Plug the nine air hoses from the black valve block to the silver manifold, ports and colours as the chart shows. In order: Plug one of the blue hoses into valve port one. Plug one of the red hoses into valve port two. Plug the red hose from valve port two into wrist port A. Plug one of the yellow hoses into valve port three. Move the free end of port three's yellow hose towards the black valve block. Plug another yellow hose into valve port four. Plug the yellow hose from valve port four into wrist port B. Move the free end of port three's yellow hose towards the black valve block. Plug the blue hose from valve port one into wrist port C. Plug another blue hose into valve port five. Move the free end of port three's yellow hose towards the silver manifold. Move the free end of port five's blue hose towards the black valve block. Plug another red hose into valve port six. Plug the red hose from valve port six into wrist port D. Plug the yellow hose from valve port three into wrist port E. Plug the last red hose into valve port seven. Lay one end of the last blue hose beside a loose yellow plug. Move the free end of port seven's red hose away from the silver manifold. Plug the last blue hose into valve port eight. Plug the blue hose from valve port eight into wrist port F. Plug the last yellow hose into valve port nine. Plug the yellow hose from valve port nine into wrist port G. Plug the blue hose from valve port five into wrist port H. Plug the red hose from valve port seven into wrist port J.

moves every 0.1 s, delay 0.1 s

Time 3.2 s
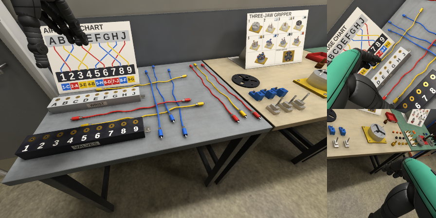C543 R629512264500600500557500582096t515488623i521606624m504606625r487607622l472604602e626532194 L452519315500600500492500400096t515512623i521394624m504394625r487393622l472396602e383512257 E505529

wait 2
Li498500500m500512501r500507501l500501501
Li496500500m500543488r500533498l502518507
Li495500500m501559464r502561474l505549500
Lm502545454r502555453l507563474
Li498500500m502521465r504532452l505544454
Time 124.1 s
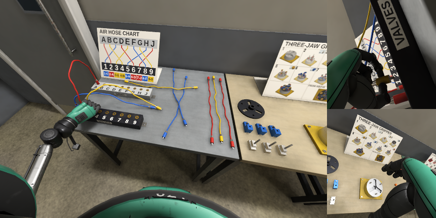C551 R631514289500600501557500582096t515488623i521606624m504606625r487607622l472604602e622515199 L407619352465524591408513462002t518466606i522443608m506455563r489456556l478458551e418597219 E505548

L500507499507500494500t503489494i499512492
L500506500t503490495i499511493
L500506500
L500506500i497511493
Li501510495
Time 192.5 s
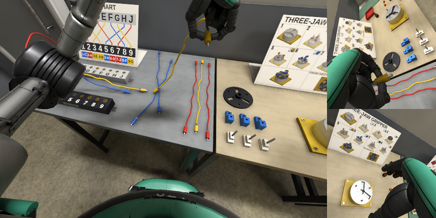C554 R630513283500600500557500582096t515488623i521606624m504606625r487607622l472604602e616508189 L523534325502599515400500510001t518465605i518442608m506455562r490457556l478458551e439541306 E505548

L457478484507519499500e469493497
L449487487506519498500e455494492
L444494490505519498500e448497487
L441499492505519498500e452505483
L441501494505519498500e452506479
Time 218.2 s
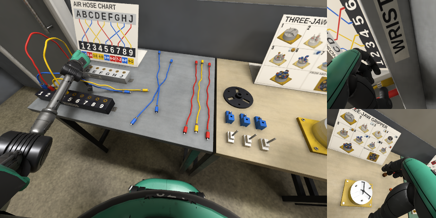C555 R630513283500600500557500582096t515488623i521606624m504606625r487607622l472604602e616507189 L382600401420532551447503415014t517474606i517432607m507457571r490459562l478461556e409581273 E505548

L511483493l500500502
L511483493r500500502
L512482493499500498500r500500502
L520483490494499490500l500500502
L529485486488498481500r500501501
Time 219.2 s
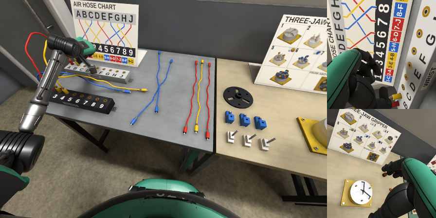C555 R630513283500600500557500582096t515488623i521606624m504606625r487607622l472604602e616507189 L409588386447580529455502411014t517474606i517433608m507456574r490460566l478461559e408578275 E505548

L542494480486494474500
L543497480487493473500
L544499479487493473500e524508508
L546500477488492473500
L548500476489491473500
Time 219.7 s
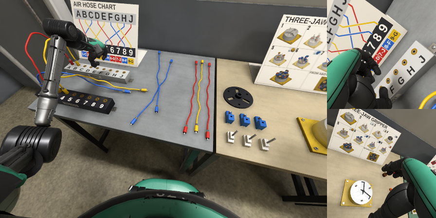C555 R630513283500600500557500582096t515488623i521606624m504606625r487607622l472604602e616507189 L433588375487599506467501406014t517474606i517433608m507456574r490460566l478461559e418581279 E505548

L550501475490490473500
L552501475491490473500
L554503474493489474500
L555507473495488476500e525523477
L551521474496488478500e512523467
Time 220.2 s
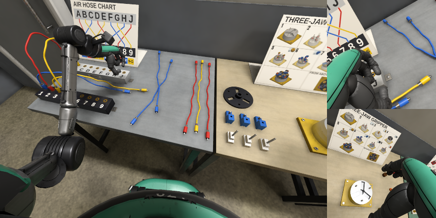C555 R630513283500600500557500582096t515488623i521606624m504606625r487607622l472604602e616508189 L459589363527596496484501401014t517474606i517433608m507456574r490460566l478461559e431591273 E505548

L544534478497488481500e503522461
L533540483498491488500e504518463
L523537488499494494500e502512471
L513523494500497497500e499506484
L504510498500499499500
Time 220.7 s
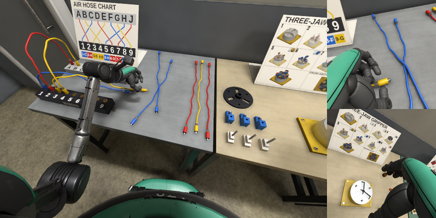C555 R630513283500600500557500582096t515488623i521606624m504606625r487607622l472604602e616508189 L475605355545589499498499400014t517474606i517433608m507456574r490460566l478461559e432598257 E505548

hold
hold
hold
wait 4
L498512509
L497523517
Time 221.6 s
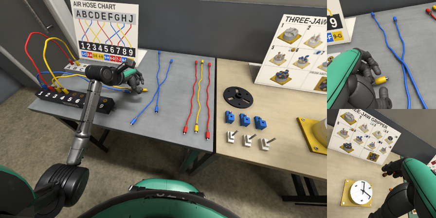C555 R630513283500600500557500582096t515488623i521606624m504606625r487607622l472604602e616507189 L475607356545589499498500400014t517474606i517433608m507456574r490460566l478461559e432598258 E505548

L498528518
L499524512
L500520505
L500516501
L500509500
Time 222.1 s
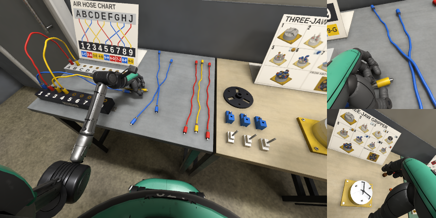C555 R630513283500600500557500582096t515488623i521606624m504606625r487607622l472604602e616507189 L474618361546589498498499400014t517474606i517433608m507456574r490460566l478461559e433598258 E505548

hold
L500501500
Lm499500501
hold
hold
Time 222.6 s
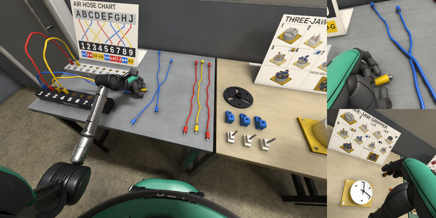C555 R630513283500600500557500582096t515488623i521606624m504606625r487607622l472604602e616507189 L474619361545589499498500400014t517474606i517433608m506457573r490460566l478461559e433598258 E505548

Lm500500502
hold
hold
hold
Lt500496500i500504500m500500501
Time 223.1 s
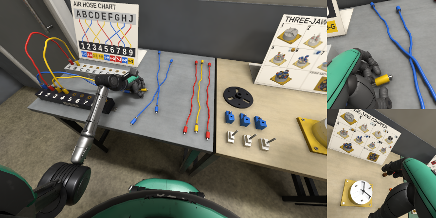C555 R630513283500600500557500582096t515488623i521606624m504606625r487607622l472604602e616507189 L474619361545589499498500400014t517474606i517433608m506457574r490460566l478461559e433598258 E505548

Li500505500
Lt501496500
Lt501497500i501505500
Li501505500
Lt500498500i501505500
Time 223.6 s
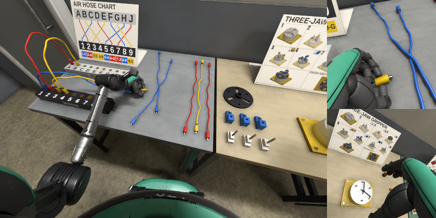C555 R630513283500600500557500582096t515488623i521606624m504606625r487607622l472604602e616507189 L474619361545589499498500400006t518469606i518438608m506457574r490460566l478461559e433598258 E505548

Lt500498500i501505500
Lt500499500i500501499
Lt501494497i501507496m500499499
Lt502485492i503514491m500500497r500500497l501499498
Lt503478486i505521485
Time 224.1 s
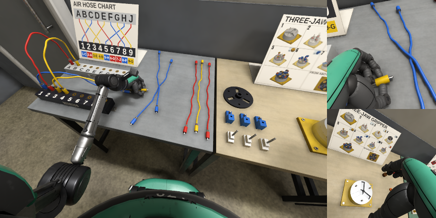C555 R630513283500600500557500582096t515488623i521606624m504606625r487607622l472604602e616507189 L474619361545589499498500400002t518466606i518442607m506456572r490460565l478461559e433598258 E505548

Lt502479487i504520486m500500497l501499497
L499493497500501500500t503478487i505521486m500500497r500500497
L496478490500503500500t502481490i504518489m500500497l500500498
L491470479501506500500t502486493i503515492m500500497r500500497l500500498
L486478465500511500500t501490494i502511494m500500497r500500497l500500498
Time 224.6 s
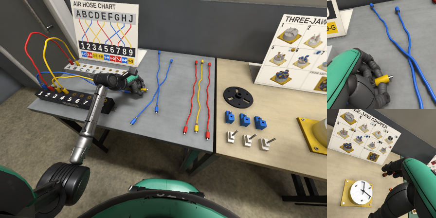C555 R630513283500600500557500582096t515488623i521606624m504606625r487607622l472604602e616507189 L473613357545589497494500400001t518466606i518443608m506457568r491460561l479460555e430598257 E505548

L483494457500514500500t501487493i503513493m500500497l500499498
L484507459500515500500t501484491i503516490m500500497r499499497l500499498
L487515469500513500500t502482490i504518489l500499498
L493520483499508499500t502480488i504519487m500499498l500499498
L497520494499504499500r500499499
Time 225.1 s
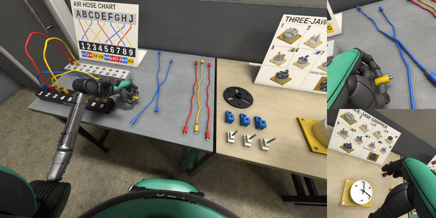C555 R630513283500600500557500582096t515488623i521606624m504606625r487607622l472604602e616507189 L467614341544589489475501403001t518466606i519443608m506457564r490459557l478459552e421599245 E505548

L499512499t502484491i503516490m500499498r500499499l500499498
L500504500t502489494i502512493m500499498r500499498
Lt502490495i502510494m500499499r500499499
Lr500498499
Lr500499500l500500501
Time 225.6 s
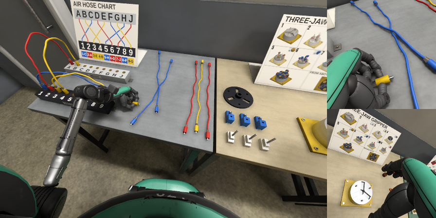C555 R630513283500600500557500582096t515488623i521606624m504606625r487607622l472604602e616507189 L466619340544589488473500404002t518466606i521442608m506455562r490457555l478457550e421599244 E505548

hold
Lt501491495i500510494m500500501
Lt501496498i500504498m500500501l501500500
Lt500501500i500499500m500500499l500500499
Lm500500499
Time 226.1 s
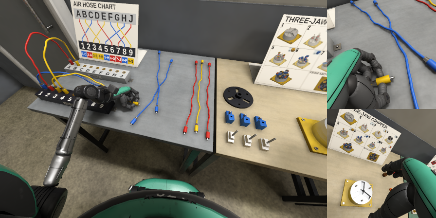C555 R630513283500600500557500582096t515488623i521606624m504606625r487607622l472604602e616507189 L466619340544589487473500404004t518467606i521441609m506455562r490457555l478457550e421599244 E505548

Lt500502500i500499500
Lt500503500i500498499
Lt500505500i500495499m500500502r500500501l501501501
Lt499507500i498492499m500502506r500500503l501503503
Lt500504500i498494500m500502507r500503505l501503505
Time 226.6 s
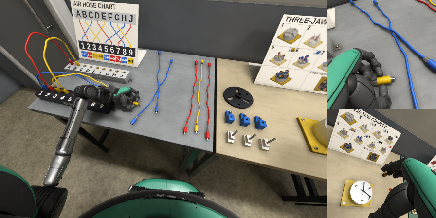C555 R630513283500600500557500582096t515488623i521606624m504606625r487607622l472604602e616507189 L466619340544589487473500404013t517473606i520434608m506456565r490457557l478460552e421599244 E505548

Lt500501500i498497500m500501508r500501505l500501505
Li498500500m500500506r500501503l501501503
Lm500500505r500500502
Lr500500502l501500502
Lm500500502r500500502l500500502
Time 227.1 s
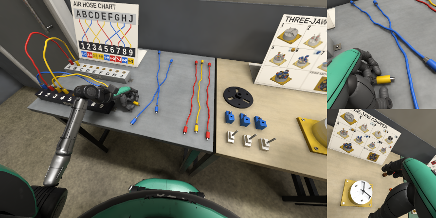C555 R630513283500600500557500582096t515488623i521606624m504606625r487607622l472604602e616507189 L466619340544589487473500404013t518473606i517433608m506457573r490459562l479461557e421599244 E505548

Lr500500502
L500495500r500500502l500500502
L500489500r500500502
L500479500
L500470500r500501501l500500501
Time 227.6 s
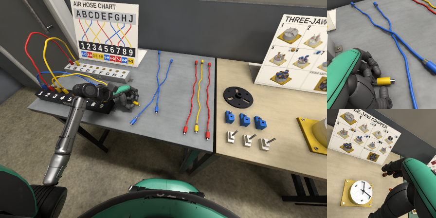C555 R630513283500600500557500582096t515488623i521606624m504606625r487607622l472604602e616507189 L466615340544589487473500404013t518473606i517433608m506457574r490459565l478461559e421598245 E505548

L499461500r500501501e498496515
L499454500e498495519
L491451506500498500500e496492526
L480451515499495500500e493488530
L471475523499491499500
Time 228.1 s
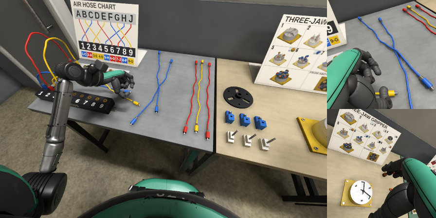C555 R630513283500600500557500582096t515488623i521606624m504606625r487607622l472604602e616507189 L463593343544589489476500403013t518473606i517433608m506457574r490460566l478461559e419595256 E505548

L468507526499489498500
L475533519500491499500
L487539510500494500500
L496530503500497500500
L499515500
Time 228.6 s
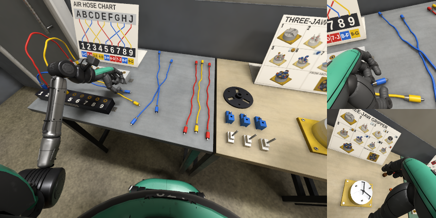C555 R630513283500600500557500582096t515488623i521606624m504606625r487607622l472604602e616508189 L453603351547588494488499401013t518473606i517433608m506457574r490460566l478461560e419595254 E505548

hold
hold
hold
L501513511500500501500
L502527521
L502532522500500501500
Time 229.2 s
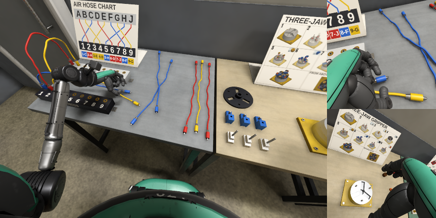C554 R630513283500600500557500582096t515488623i521606624m504606625r487607622l472604602e616508189 L453609355546588494488499401013t518473606i517433608m506457574r490460566l478461560e420595255 E505548

L501528516501500501500
L500521508
L500517502
L500510500
hold
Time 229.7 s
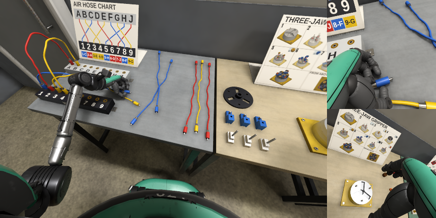C554 R630513283500600500557500582096t515488623i521606624m504606625r487607622l472604602e616508189 L453619359545589494488500401013t518473606i517433608m506457574r490460566l478461560e422596256 E505548

hold
Lt499500500
hold
hold
Lt500495500i501505500
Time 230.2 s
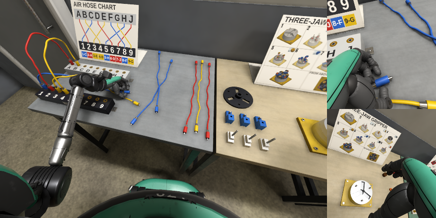C554 R630513283500600500557500582096t515488623i521606624m504606625r487607622l472604602e616508189 L453619359545589495488500401013t518473606i517433608m506457574r490460566l478461560e422596256 E505548

Li500505500
Li500505500
Li500505500
Li500505500
Lt499497500i500505500
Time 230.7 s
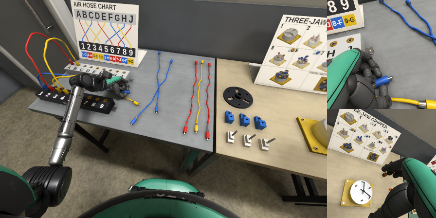C554 R630513283500600500557500582096t515488623i521606624m504606625r487607622l472604602e616508189 L453619359545589495488500401006t518470606i518440608m506457574r490460566l478461560e422596256 E505548

Lt499496500i500505500
Lt500497498i501504498
Lt501487493i503512492m500500498r500500498l501500498
Lt502478487i505520486m500500497r500500497
L500487500500502502500t502476486i503521485m500500497l501499497
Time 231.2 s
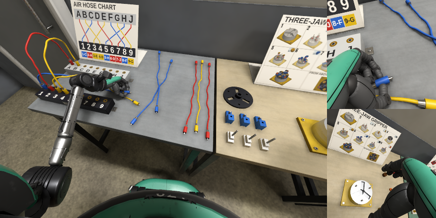C554 R630513283500600500557500582096t515488623i521606624m504606625r487607622l472604602e616508189 L453619359545589495488500401002t518467606i522443608m506457572r490460564l479461558e422596256 E505548

L500462500501505505500m500500497r500500497
L498440501502507510500i504522484m500500497r500500497l501500498
L496434501503509515500m500500497l500500498
L490436503504510520500m500500497r500500497l500500498e485475534
L480441506505510522500
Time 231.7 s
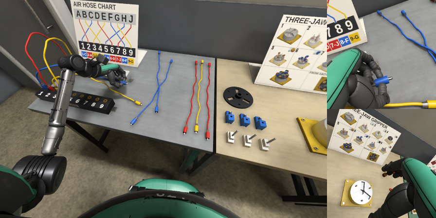C555 R630513283500600500557500582096t515488623i521606624m504606625r487607622l472604602e616508189 L452597359530595494478500402001t517466606i519443608m506457568r490460561l479460555e415588267 E505548

L469451513506509523500m500500497r500499497l500499498
L459466521508509524500
L454480528509509525500m500500497l500499498
L453489531510508525500m500499498r499499498l500499498
L455495532511507525500
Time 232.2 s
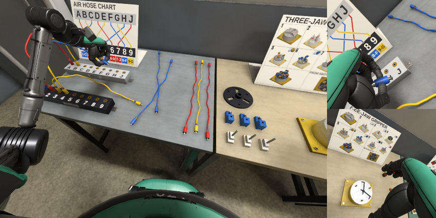C555 R630513283500600500557500582096t515488623i521606624m504606625r487607622l472604602e616508189 L432579369488599504463499407001t517466606i518443608m506456564r491459557l479459552e406574278 E505548

L456499532512506525500
L458501531513506525500m500499499r500498499
L458502530514506525500
L460505529514506525500
L461509529514505525500
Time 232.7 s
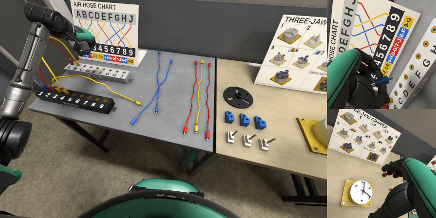C555 R630513283500600500557500582096t515488623i521606624m504606625r487607622l472604602e616508189 L408578386449582526453499412002t517466606i518443608m506455563r490457556l478458551e401568278 E505548

L462513528515504524500
L464517526516504524500
L467518523513503520500
L471516520509502513500
L479511515505501506500
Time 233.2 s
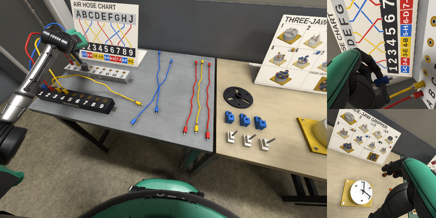C555 R630513283500600500557500582096t515488623i521606624m504606625r487607622l472604602e616508189 L389583399426550545448499415002t517466606i518443608m506455562r490457556l478458551e400569276 E505548

hold
hold
hold
L500500500
hold
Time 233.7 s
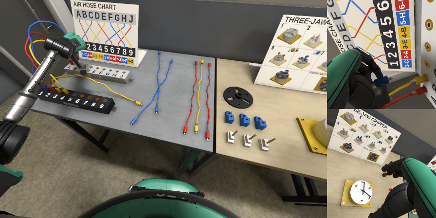C555 R630513283500600500557500582096t515488623i521606624m504606625r487607622l472604602e616508189 L385585402424546547447500415002t517466606i518443608m506455562r490457556l478458551e401569277 E505548

hold
hold
hold
hold
L501519500502500500500
L502537500503500501500
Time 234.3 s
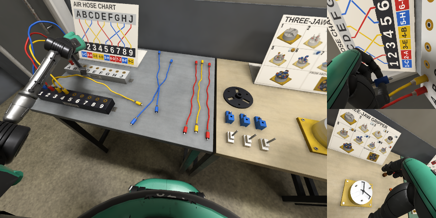C555 R630513283500600500557500582096t515488623i521606624m504606625r487607622l472604602e616508189 L385586402424545547447501415002t517466606i518443608m506455562r490457556l478458551e401570277 E505548

L502542499503500501500
L501530500
L500522499
L501517499
L500511500
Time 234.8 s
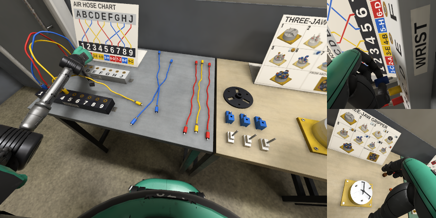C555 R630513283500600500557500582096t515488623i521606624m504606625r487607622l472604602e616508189 L386602402424543549447502415002t517466606i518443608m506455562r490457556l478458551e406576275 E505548

L500507500
L500505500
L500506500
hold
hold
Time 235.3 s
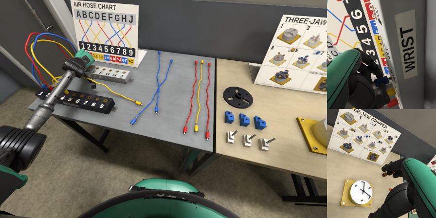C554 R630513283500600500557500582096t515488623i521606624m504606625r487607622l472604602e616508189 L386604402424543549447503415002t517466606i518443609m506455562r490457556l478458551e407577276 E505548

hold
hold
hold
L499506499
L498509499
L498511499
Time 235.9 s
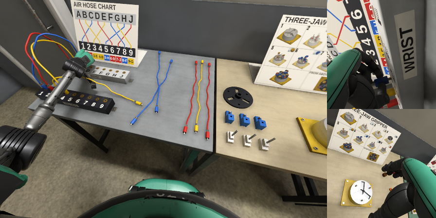C554 R630513283500600500557500582096t515488623i521606624m504606625r487607622l472604602e616508189 L386604402424543549447503415002t516466606i518443609m506455562r490457556l478458551e407577275 E505548

L497512499
L496513499
L496513499
L495513498
L495513498
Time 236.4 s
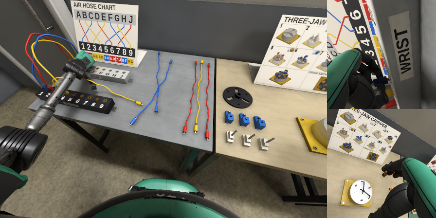C554 R630513283499600501557500582096t515488623i521606624m504606625r487607622l472604602e615508190 L385605403424543550447504415002t515465606i518442609m506455562r490457556l478458551e407577276 E505548

L495513497
L496513496
hold
hold
hold
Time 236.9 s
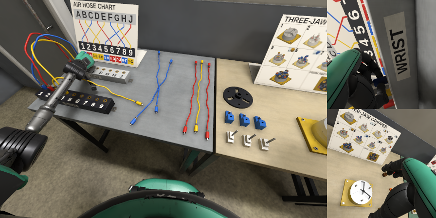C554 R630513283499600500557500582096t515488623i521606624m504606625r487607622l472604602e615508189 L385606402424543549447504415002t515465606i518442609m506455562r490457556l478458551e407578275 E505548

L498505499
L500501500
L500499500499500500500
L499497500
hold
hold
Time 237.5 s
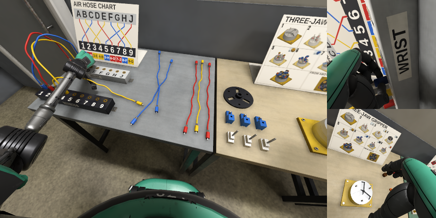C555 R630513283500600500557500582096t515488623i521606624m504606625r487607622l472604602e616507189 L386606402424544549447503415002t517466606i518443609m506455562r490457556l478458551e407577275 E505548

hold
L500499499t501488494i502513493
L500501499t499500500i500501500
L500502499t499501500i498500500
Lt499502500i494499499
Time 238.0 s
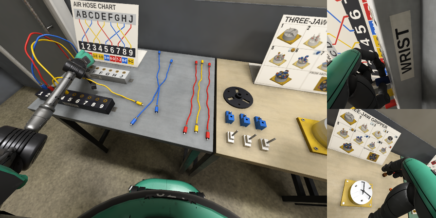C554 R630513283500600500557500582096t515488623i521606624m504606625r487607622l472604602e616508189 L386606402424543549447503415004t517467607i519441610m506455562r490457556l478458551e407577275 E505548

Lt500503500i498499499
L500500499t500503500i499498499
L506498496t500508501i499491498m500501504r500502504l500501503
L513494492t501505500i499491498m500502507
L516491490t500502500i499494499m500501508r500502507l501502506
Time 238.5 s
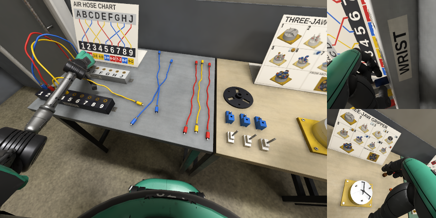C555 R630513283500600500557500582096t515488623i521606624m504606625r487607622l472604602e616508189 L388605401424543549447503415014t517474607i517433608m506456566r490459558l478459553e407578273 E505548

L514487490i500499500m500501507
L512485492t500499499i500501500m500500505r500500503l500500503
L511483493r500500502l500500502
L511483493i500501500r500500502l500500502
L513482492499500499500r500500502
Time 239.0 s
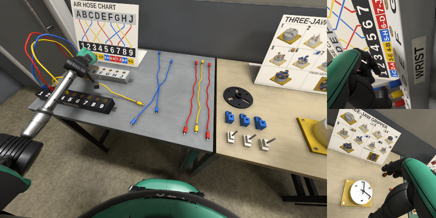C555 R630513283500600500557500582096t515488623i521606624m504606625r487607622l472604602e616508189 L395598396424543549447503415013t517473606i517432607m506457574r490459564l478460558e405579270 E505548

L523481484495506492500r500500502
L536481475489512485500
L543481468485516482500
L546483467483517481500
L547486467482517482500
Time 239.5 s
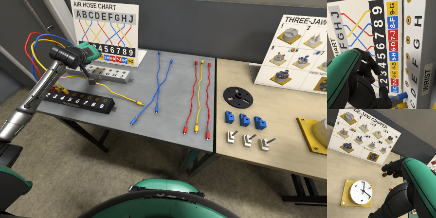C554 R630513283500600500557500582096t515488623i521606624m504606625r487607622l472604602e616508189 L412589385446567551433502426013t517473606i517433608m506457574r490459566l478460559e395573266 E505548

L547490467480517483500
L547494467479516484500
L547497467479516485500
L548499467478517486500
L548500466478517487500
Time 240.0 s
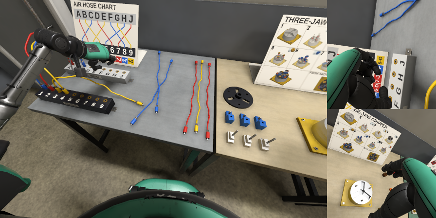C555 R630513283500600500557500582096t515488623i521606624m504606625r487607622l472604602e616508189 L440588366482593531413500450013t517473606i517433608m506457574r490459566l478460559e394569269 E505548

L548500467477517488500
L548500467476516489500
L548500467475516491500
L549501467475517492500
L549504468476517494500
